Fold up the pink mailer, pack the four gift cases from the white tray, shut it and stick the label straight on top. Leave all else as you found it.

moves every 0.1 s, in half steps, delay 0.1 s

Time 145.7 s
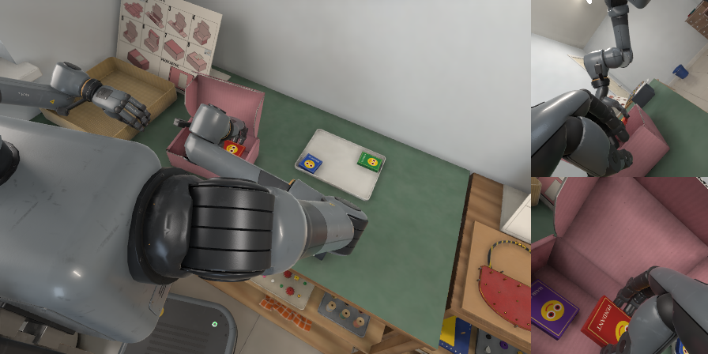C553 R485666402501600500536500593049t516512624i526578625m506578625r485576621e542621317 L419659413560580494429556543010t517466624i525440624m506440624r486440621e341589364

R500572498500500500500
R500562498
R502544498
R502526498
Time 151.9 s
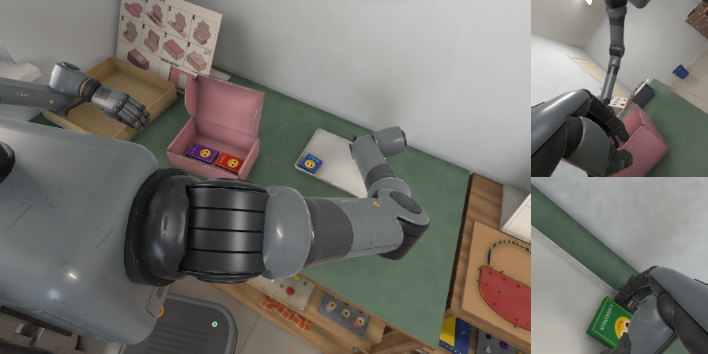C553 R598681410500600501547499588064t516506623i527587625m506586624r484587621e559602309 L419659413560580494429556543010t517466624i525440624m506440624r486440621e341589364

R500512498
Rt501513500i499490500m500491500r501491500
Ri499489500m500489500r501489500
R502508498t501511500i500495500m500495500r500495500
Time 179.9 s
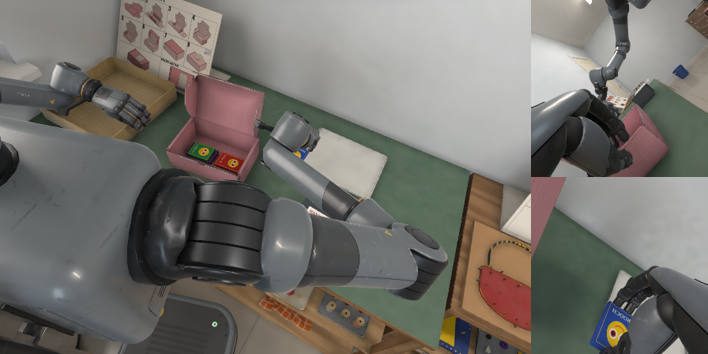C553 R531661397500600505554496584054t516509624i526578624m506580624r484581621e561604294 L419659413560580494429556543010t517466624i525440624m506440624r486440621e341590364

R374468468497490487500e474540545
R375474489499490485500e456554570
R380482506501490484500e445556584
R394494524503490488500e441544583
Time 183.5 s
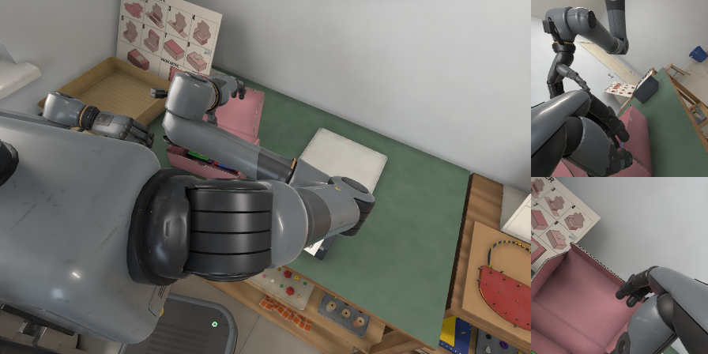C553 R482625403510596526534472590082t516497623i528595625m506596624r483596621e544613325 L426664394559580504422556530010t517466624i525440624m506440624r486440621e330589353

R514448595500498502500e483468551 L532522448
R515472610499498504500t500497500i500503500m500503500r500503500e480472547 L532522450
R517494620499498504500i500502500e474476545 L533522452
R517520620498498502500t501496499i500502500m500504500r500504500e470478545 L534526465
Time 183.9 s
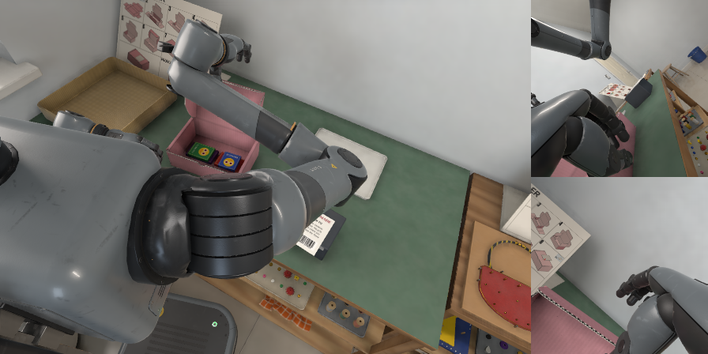C553 R485613422508597525534474590088t516495623i528599625m506599624r483599621e540606337 L433669383559580504423556530010t517466624i525440624m506440624r486440621e330593351

R515540618496498501500t501498500i500502500m500502500r500502500 L535526479
R514556605491498502500t501496499i500504499m500505500r500505500 L533524497
R509564590489498504500t500499500i500501500m500501500r500501500 L530522511
R508558567491498502500t500496499i500504499m500504500r500504500 L527520518
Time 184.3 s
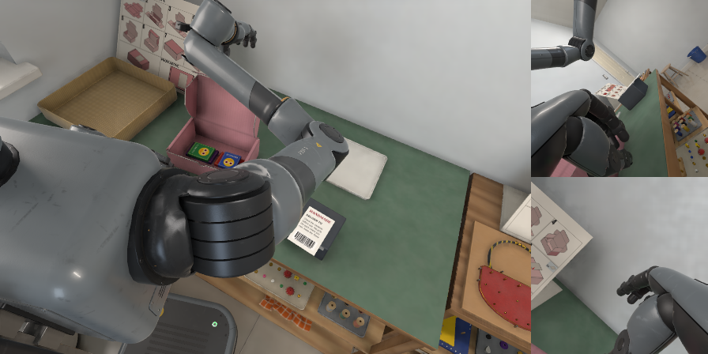C553 R488622450506598518533481593096t517490623i529603624m506604625r482604621e528601349 L442676379559580504423556530010t517466624i525440624m506440624r486440621e335601352

R506546548493498503500 L523516517
R505526526 L514510509
R501510504500500500500
R500504498 L500500500500500500500
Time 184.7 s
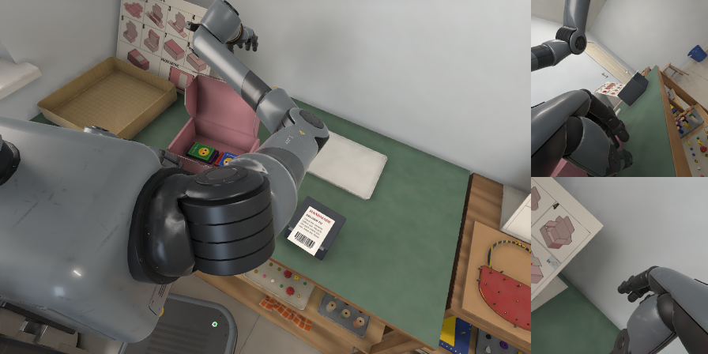C553 R488630459504599513532487594096t517487622i529607623m506606625r482607621e524600352 L446679382559580504423556530010t517466624i525440624m506440624r486440621e338603354

R500502498 L500498500
hold
hold
R499514496498500500500 L507506506
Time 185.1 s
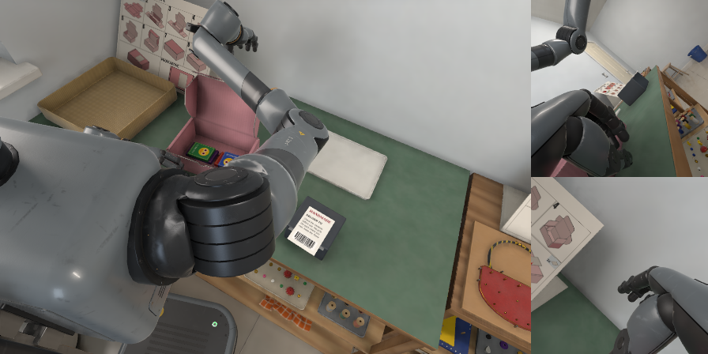C553 R488630459505599513532486594096t517487622i529607623m506607625r482607621e524601352 L446679382560580504423556530010t517466624i525440624m506440624r486440621e338603354

R496526489496500501500 L514510509
R495532487 L518512510
R493530484496500501500 L516512510
R488518471493500503500e510506490 L509508506
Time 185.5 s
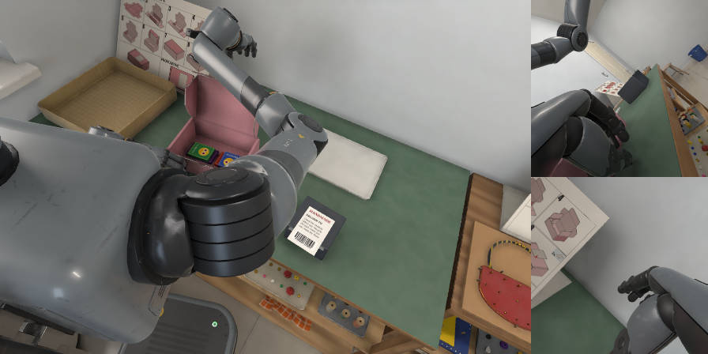C553 R488636456504599511532489594096t517487622i529607623m506607625r482607621e523604350 L449681384560580504423556530010t517466624i525440624m506440624r486440621e342606356

R481506455491500504500
R479504446484500507500
R478506444478500507500 Lt500502500
R476512441471500510500
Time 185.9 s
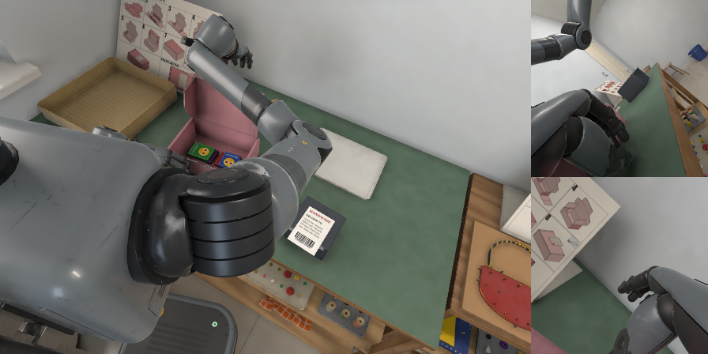C553 R484637448501600504532496595096t517487622i529607623m506607625r482607621e526605348 L450681385560580504423556530009t516465623i525440624m506440624r486439621e342606356

R478520444467500511500
R479528448465500511500 Lt501503500
R480536453464500513500
R483542455464500513500 Lt501503501
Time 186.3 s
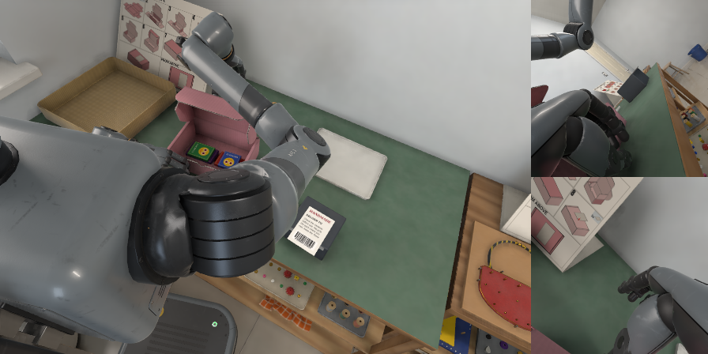C553 R479643433492597477531524592096t517488622i529607623m506607625r482607621e524608347 L449681385560580504423556530010t517466623i525440624m506440624r486440621e342606356

R485546458464500513500t500498499
R484550460464500513500t500498499e485506505
R485554464467500511500
R487556466469500510500 Lt500503501
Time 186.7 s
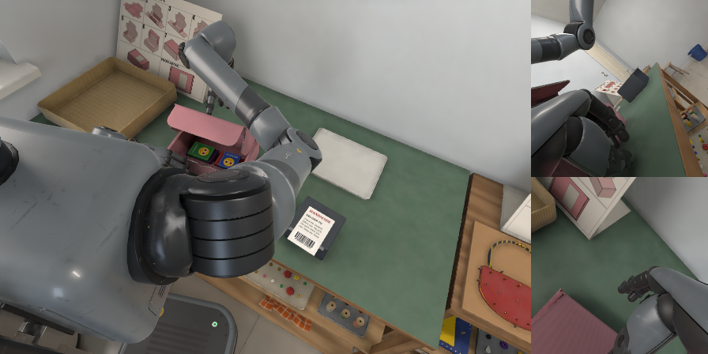C553 R475653423484586451528551581096t517486621i529607623m506607625r482607621e520610348 L449681385560580504423556530010t517466623i525440624m506440624r486440621e342606356

R488550469474500509500 L498500498
R492530480487500505500 L483494486
Rt501501500 L469484473
R498500498502500498500t501502501 L481456467
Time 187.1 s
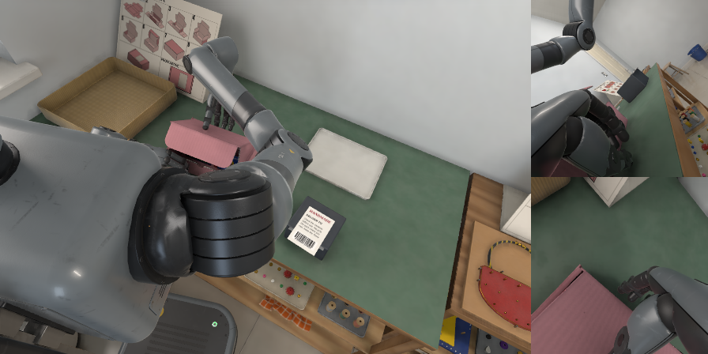C553 R473661418479576438524565572096t516485621i529607623m506607625r482607621e517611348 L447681383559581504422556530012t517468624i525440624m506440624r486440621e338604354

Rt501503501 L500430471t500499499
R502502500502500498500t501504501 L513420476
R502502500504500499500t501503500 L520420482
Rt501501500 L524432503t500499500
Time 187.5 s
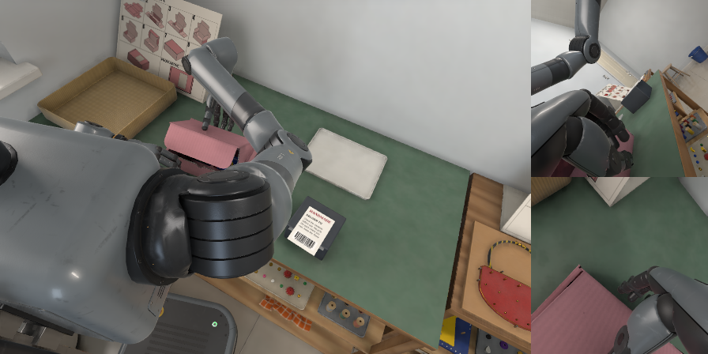C553 R473661418480577439524564573096t517485620i529607623m506607625r482607621e518612347 L447666377559580504422556530011t517467623i525440624m506440624r486440621e332595353

Rt500499500 L523452524
Rt500498499 L520486529
R498504498502500498500 L513514525
Rt500501500 L511524525
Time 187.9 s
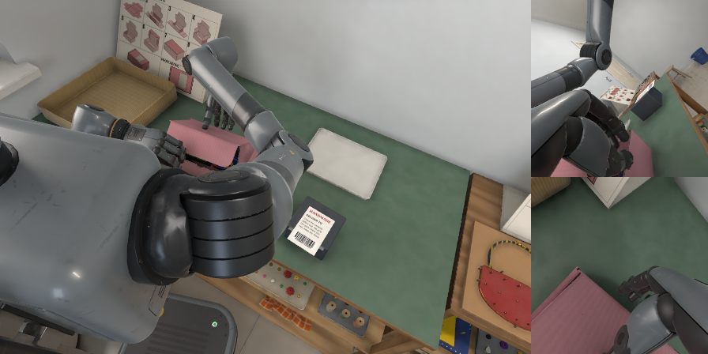C553 R473660418480577440525563573096t517483619i529607623m506607625r482607621e518611347 L451658380559580504422556530010t517467623i525440624m506440624r486441621e334593356

L510524527r500497501
L510518529
R499504496504500499500 L510512527
L507506516r500497501
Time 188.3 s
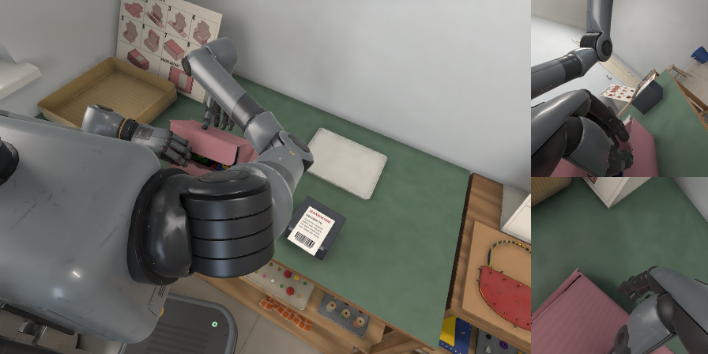C553 R473660418480578440525563574096t516481618i529607623m506607625r482607621e518612347 L453663386560580504423556530010t517467623i525440624m506440624r486441621e338597359

hold
Rt501502501 Lt499500500
Lr500498500
R498502498502500498500t501501501
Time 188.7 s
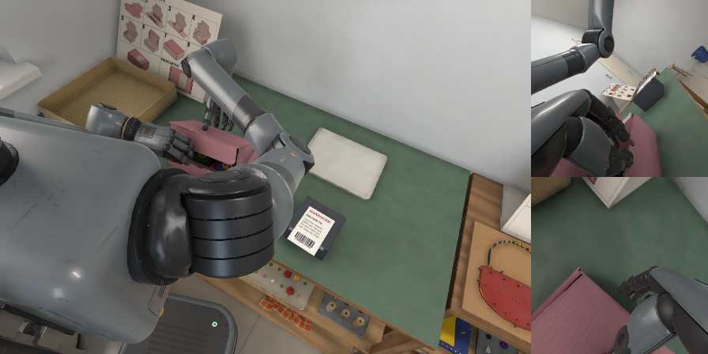C553 R473661417480578441525562574096t516482618i529607623m506607625r482607621e519612346 L454664387560580504423556530010t518467623i525440624m506440624r486439621e340597360

R497506493511502496500 L498502498500502500500
R497508485520504492500 L495504495500504500500t498500500
R494510480524506491500 L494504490500504500500t499500500
R494510480524506491500 L490504488500504500500
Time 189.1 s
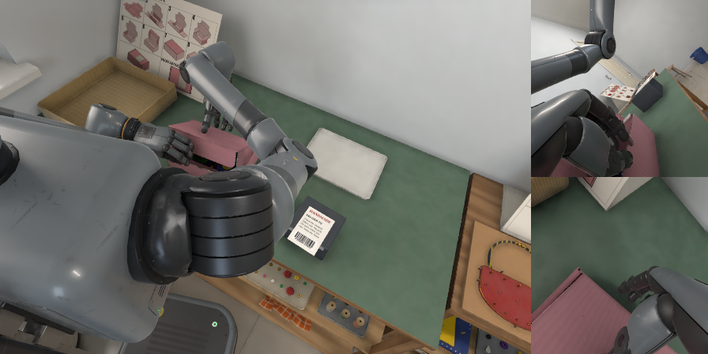C553 R473662416482583447528556578096t516482618i529607623m506607625r482607621e521614344 L454664387560580503423556531010t517467623i525440624m506440624r486438621e340597360

R494510482524502491500 L482506478500504500500t501500500
R493512486525500489500 L476512470r500501500
R493514486525500489500 L481532475r500501500
R495512487524500491500 L490548488
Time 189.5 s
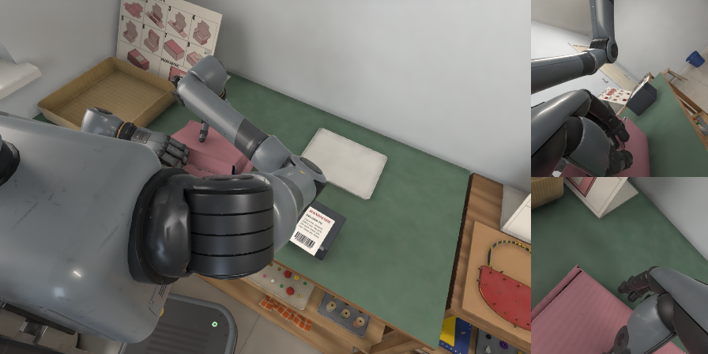C553 R472664414486592464533539586096t517482618i529607623m506607625r482607621e525619337 L450666382560580502424556533010t517467623i525440624m506440624r486438621e337597358

R494512489522500493500 L501542504
R494512490518500494500 L505536515
R497512495516500493500 L509534516r500504501
R502514498516500493500
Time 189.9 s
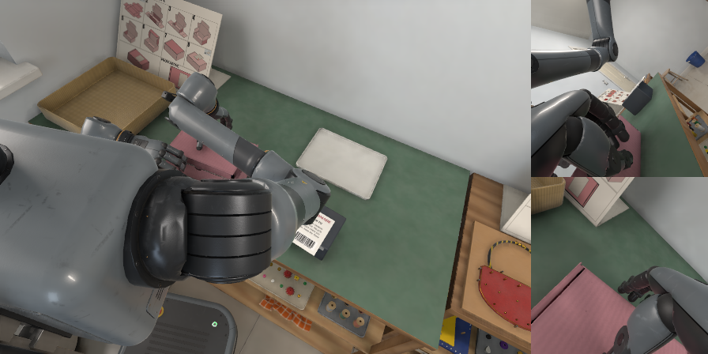C553 R470666411492597479535522591096t517483619i529607623m506607625r482607621e528621332 L449671382562578503426557534010t517467623i525440624m506440624r486435620e338601356

R504512501513500495500e511502488 Lr501507501
R502516498513500495500e510502490 L509530506r501508501
R502518498515500495500 Lr501509501
R503518497513500495500 L508532508r501509501
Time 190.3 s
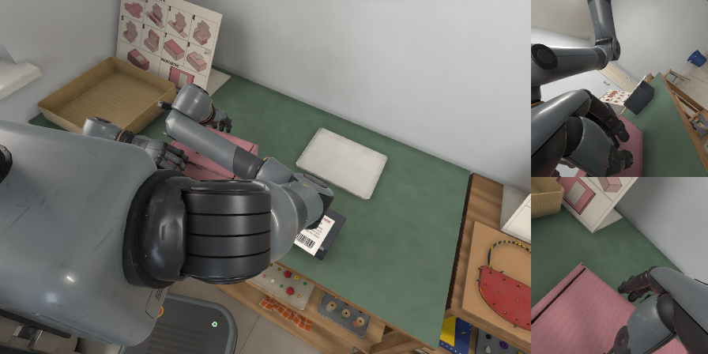C553 R470667411497600491536510593096t517482619i529607623m506607625r482607621e530622330 L450671382563577504426558535010t517466623i525440624m506440624r486436620e339602356

R502514500509498496500 Lr501509501
Lr501510500
hold
L505534507r501511499
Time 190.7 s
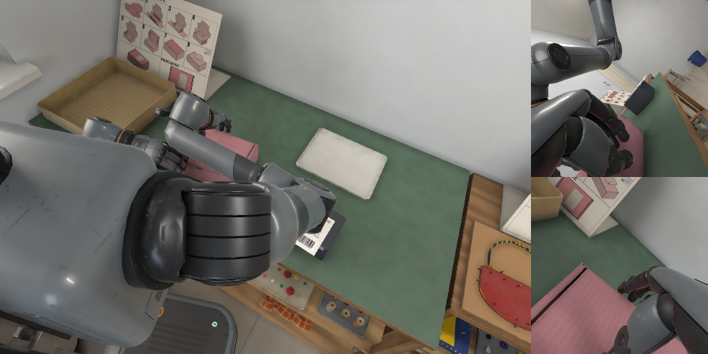C553 R470667410498600496536504593096t516483619i529607623m506607625r482607621e530623329 L450670383563577504427558535010t517466623i525440624m506440624r486436622e339602356

R502516502t501500500
L503530507r501513498e513496515
L503514505e507486516
L502496502r501515496
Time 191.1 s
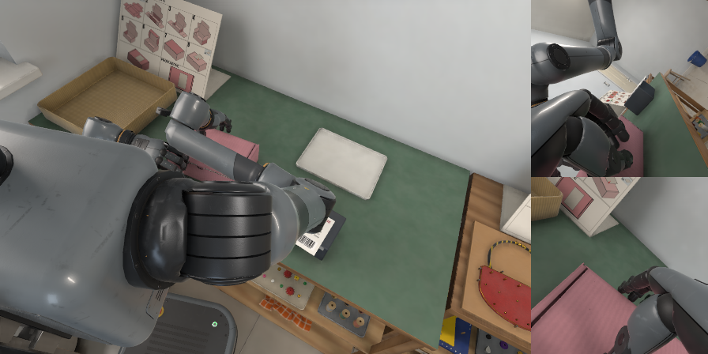C553 R471667411498600496536505593096t515483618i529607623m506607625r482607621e530623329 L450670383563577504427558535010t517466623i525440624m506440624r486435623e339601357

L495486495r501513496
L485482486r501512495
R498502498t501503502 L480480481r500503498
R500492500 L478482487497498503500t500502500i500499500m500498500r499492501
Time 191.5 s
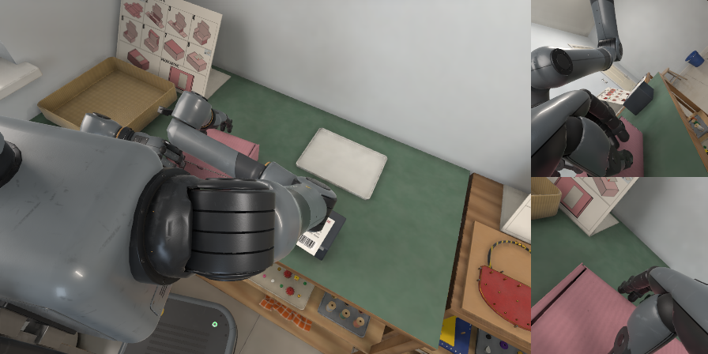C553 R471668411498600495536506593096t516480617i529607623m506607625r482607621e530623329 L449668381560580502424556533010t517466623i525440624m506440624r487449619e337597357

R501484504 L468480505496492507500r499490502
R504476509 L454474523494486511500t500503500i500497500m500497500r499489502
R504464509t500503502 L443472543493484515500
R505454505502500500500t500508504i500497501m500497500r500497500 L436474560490484518500t500503500i500497500m500497500r500495501
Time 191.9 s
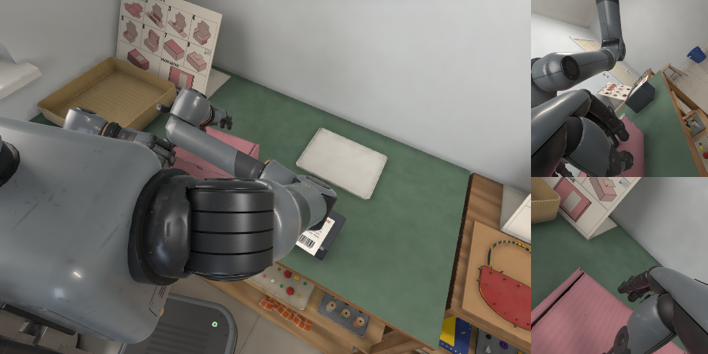C553 R471664412499600496536504593096t517483619i529607623m506607625r482607621e530622330 L439662383555584503418552525015t517469623i525438624m506438624r486439621e329587353

R518450500513492507500t500509504i500498501m500499500r500496500 L434480576490482518500r500497500
R535452491524486513500t500514504i500495501m500497500r500495500 L436484588490482518500t500503500i500497500m500497500r500497500
R553462475527484518500t500506501i500497501m500496500r500498499 L438486595490484518500
R569474458528486522500t500506500i499494500m500492500r501494499e586480390 L444488598492486519500t500503500i500497500m500497500r500497500
